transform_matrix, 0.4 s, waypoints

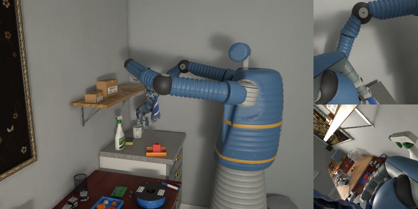R 675 -72 1133, -69 67 -27, 72 65 -24, 43, tips 27 41 198, 37 110 200, 7 110 199, -22 111 193. L 628 1 1308, -22 -17 -96, 9 98 -20, 0, tips 25 -64 198, 38 -84 201, 7 -81 199, -22 -81 194. Camera 128 1709 1637, 26 -94 -21, -96 -27 0
right matrix: -0.013 0.719 -0.695 0.675 0.361 0.651 0.667 -0.072 0.932 -0.242 -0.268 1.133; gripper: 0.043; thumb: 0.027 0.041 0.198; index: 0.037 0.110 0.200; middle: 0.007 0.110 0.199; ring: -0.022 0.111 0.193
left matrix: -0.971 0.088 -0.223 0.628 0.128 0.976 -0.174 0.001 0.202 -0.198 -0.959 1.308; gripper: 0.000; thumb: 0.025 -0.064 0.198; index: 0.038 -0.084 0.201; middle: 0.007 -0.081 0.199; ring: -0.022 -0.081 0.194

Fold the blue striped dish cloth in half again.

right matrix: 0.015 0.674 -0.739 0.653 0.393 0.676 0.624 -0.053 0.920 -0.300 -0.254 1.126; thumb: 0.027 0.040 0.198; index: 0.037 0.110 0.199; ring: -0.022 0.110 0.193
left matrix: -0.971 0.088 -0.223 0.627 0.128 0.976 -0.174 0.001 0.203 -0.198 -0.959 1.308; gripper: 0.001; thumb: 0.030 -0.091 0.188; index: 0.036 -0.065 0.194; middle: 0.007 -0.076 0.196; ring: -0.022 -0.080 0.194
